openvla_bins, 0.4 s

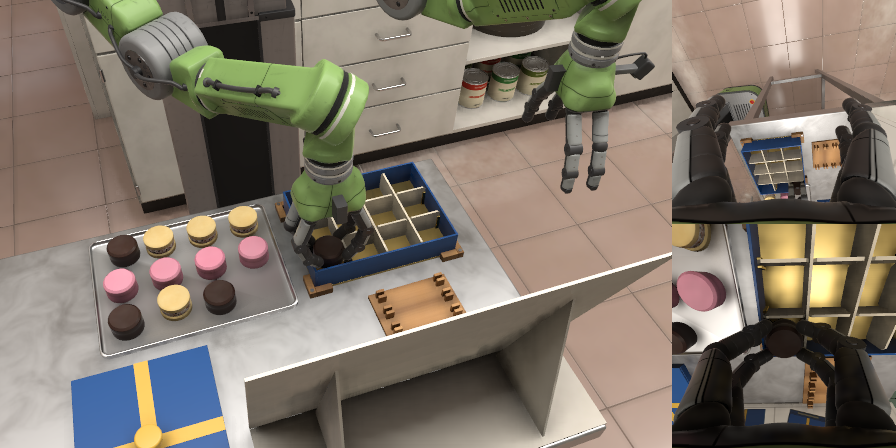R -11 31 901, -1 66 75, 94 -24 23, 25, tips 20 -20 147, 18 21 146, -18 22 146, -18 -21 146. L 316 -111 902, -1 67 75, 16 74 -66, 126, tips 19 73 147, 18 -74 146, -18 -74 146, -18 74 146. Base. Camera 1630, 1 -67 -75

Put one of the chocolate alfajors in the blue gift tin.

128 128 128 128 128 128 83 127 122 128 128 135 128 128 133 128 128 123 128 128 128 128 128 128 128 255 128 128 128 128 128 128 128 128 128 128 128 128 128 128 128
